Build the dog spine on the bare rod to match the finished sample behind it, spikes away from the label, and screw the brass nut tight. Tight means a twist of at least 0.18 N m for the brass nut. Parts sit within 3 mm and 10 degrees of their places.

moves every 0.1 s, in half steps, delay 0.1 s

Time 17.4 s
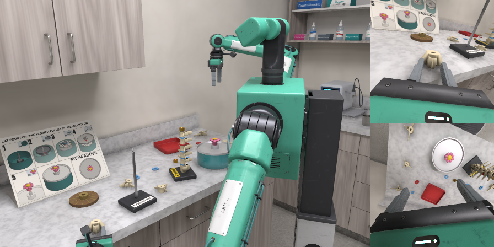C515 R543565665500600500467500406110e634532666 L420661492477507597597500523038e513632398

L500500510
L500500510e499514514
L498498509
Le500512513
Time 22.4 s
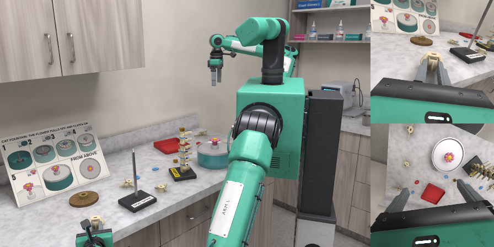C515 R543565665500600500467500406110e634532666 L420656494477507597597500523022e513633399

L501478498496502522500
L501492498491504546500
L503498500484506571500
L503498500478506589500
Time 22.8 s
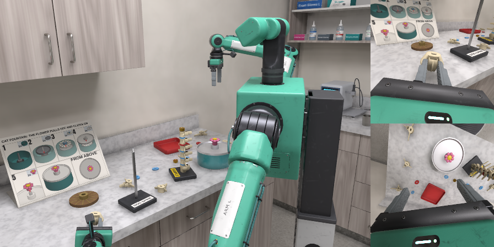C515 R543565665500600500467500406110e634532666 L419654494477506597595523521022e514634399

L503498500475506599500e516530525
L501498498476506605500
L501500498475508606500
L502500501475508606500e511530531
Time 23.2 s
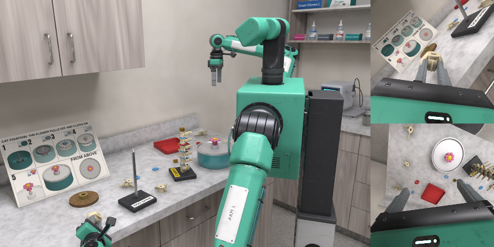C515 R543565665500600500467500406110e634532666 L419654494477507597547588505022e519642407

L502498501475508606500
L503498500475508606500
L501496498474506608500
L501496498474506608500
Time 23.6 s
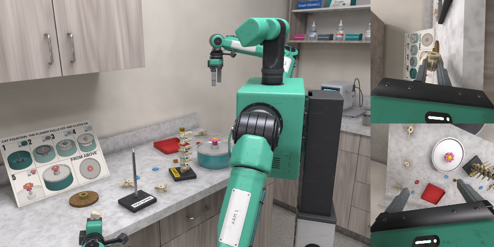C515 R543565665500600500467500406110e634532666 L419654494477507597471595486022e521648413

L501498498475508606500e505518529
L503498500473508605500
L501498498476506602500
L501498498477506593500
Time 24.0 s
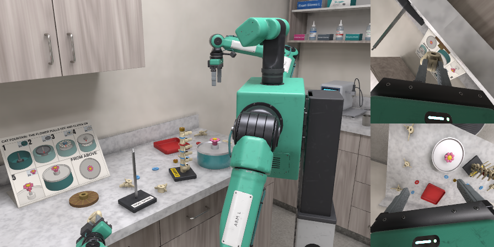C515 R543565665500600500467500406110e634532666 L419653494476507597414545476022e523652419

L501498498481506578500
L500498500486504562500
L504502501495500536500
L504504498504494515500
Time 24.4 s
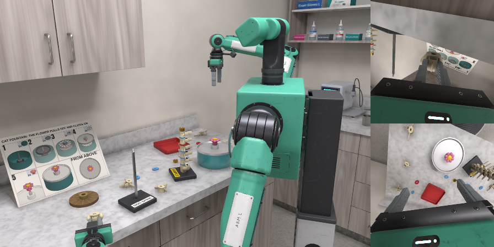C515 R543565665500600500467500406110e634532666 L419654495476506597403501476022e524654424

L506506499509490504500
L504508501513488502500
L503512500513488502500
L501516498512490504500e519514524
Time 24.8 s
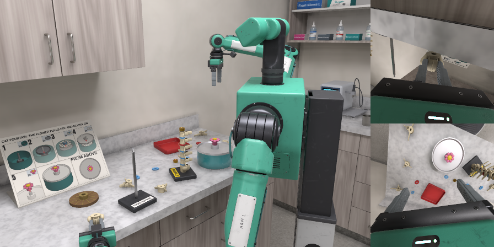C515 R543565665500600500467500406110e634532666 L420656495468498595405500468022e530658429

L501518498510492503500
L501520498506494502500
L501516498
L501510498
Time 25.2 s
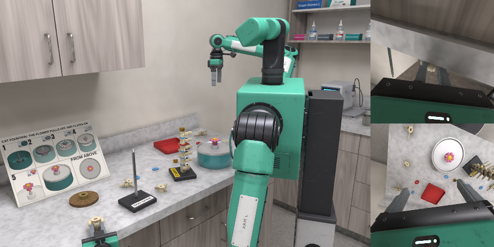C515 R543565665500600500467500406110e634532666 L420660495464493593407500464022e532660432

hold
hold
hold
L502500497
L502502497
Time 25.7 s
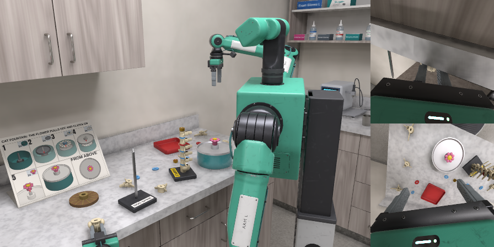C515 R543565665500600500467500406110e634532666 L420660495464493593407500464022e532660433

hold
L501502498
L501502498
L501502498
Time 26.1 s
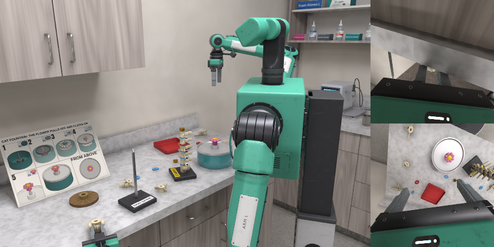C515 R543565665500600500467500406110e634532666 L420661495464493593407500464022e532660433

hold
L501500498
L501502498
hold
L501498498
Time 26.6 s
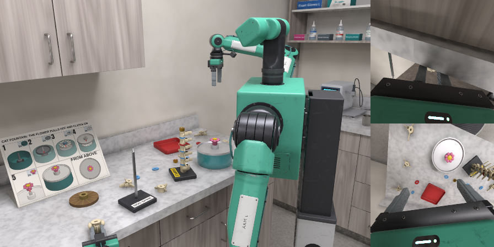C515 R544565665500600500467500406110e634532666 L420661495464493593407500464022e532660433

hold
hold
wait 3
L501498498500500500516
hold
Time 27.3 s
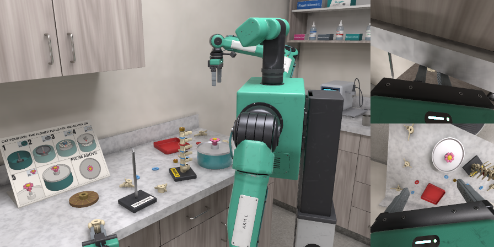C515 R543565665500600500467500406110e634532666 L420661495464493593407500464022e532660433

hold
hold
hold
hold
L504500495494500498500
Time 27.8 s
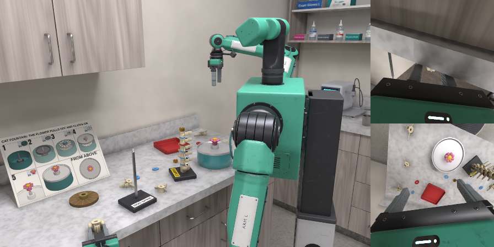C515 R543565665500600500467500406110e634532666 L420661495464493593407500464038e532660433

L505498494486500495500
L504498491479500492500
L503496490473500489500
L503498492468500489500
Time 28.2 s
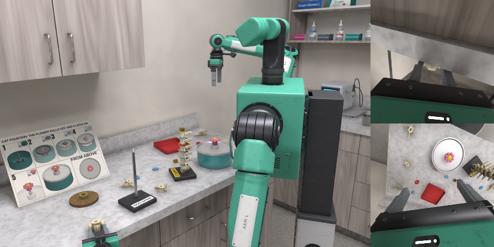C515 R543565665500600500467500406110e634532666 L421661494464509593407500464038e532657425

L503500492468500489500
L504500495468500489500
L502500497468500489500
L502500497470502487500
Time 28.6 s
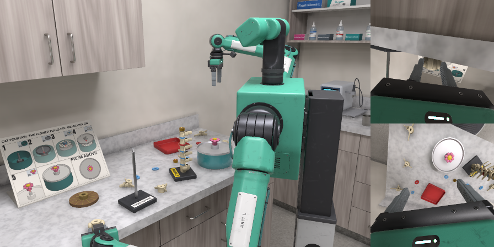C515 R543565665500600500467500406110e634532666 L421662493466533588407500464038e527650413

L501500496471502488500
L501500496470500490500
L502502497468500489500
L502500497468500489500
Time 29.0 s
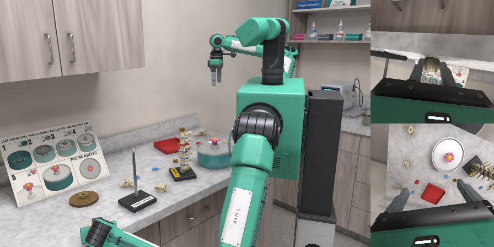C515 R543565665500600500467500406110e634532666 L421662493470554579406500465038e520642406

L502502497468500489500
L502502497470500487500
L501502498470500487500
L500502500468500489500
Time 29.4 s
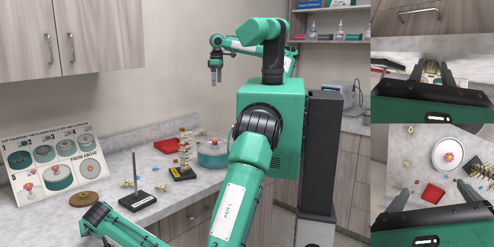C515 R543565665500600500467500406110e634532666 L421663492476573564407500464038e511637405

L500502500468500489500
L499500502473500489500
L500500503474500491500
L502502501480502493500
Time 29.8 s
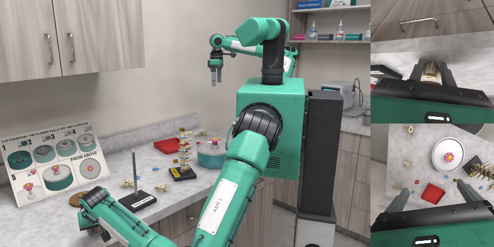C515 R543565665500600500467500406110e634532666 L421664493482586548407500464038e501633408

L503504500488502496500
L501502498494500498500
hold
hold
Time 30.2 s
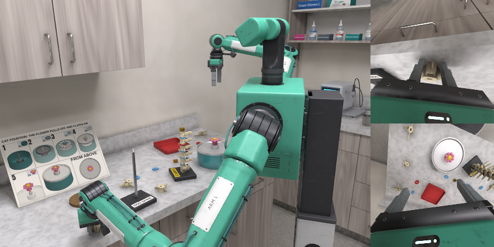C515 R543565665500600500467500406110e634532665 L420664493484589542406500465038e499632409

hold
L503500500500500500492
hold
L501498498500500500492
hold
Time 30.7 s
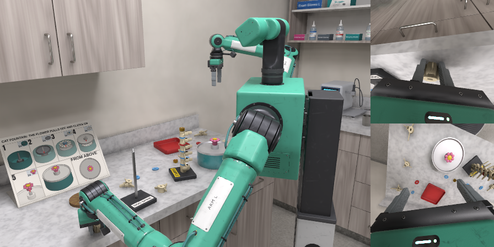C515 R543565665500600500467500406110e634532665 L421665493484589542406500465025e499632409

L501498498500500500492
hold
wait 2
L501498498502500501492
hold
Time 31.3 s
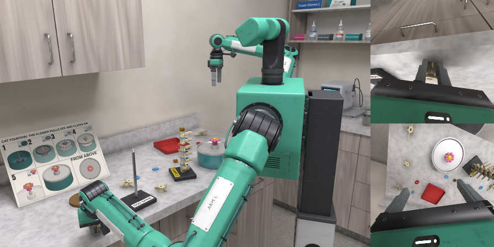C515 R543565665500600500467500406110e634532665 L421665493484589542406500465022e499632409

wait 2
L501496498
L501492498
hold
L502494497
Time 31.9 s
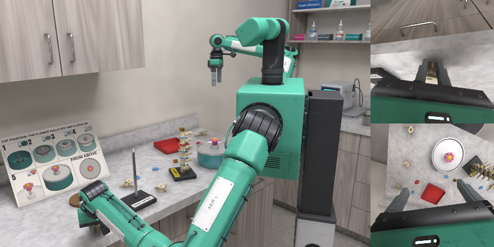C515 R543565665500600500467500406110e634532665 L420664493483589543406499465022e499632409

hold
hold
L503498500
hold
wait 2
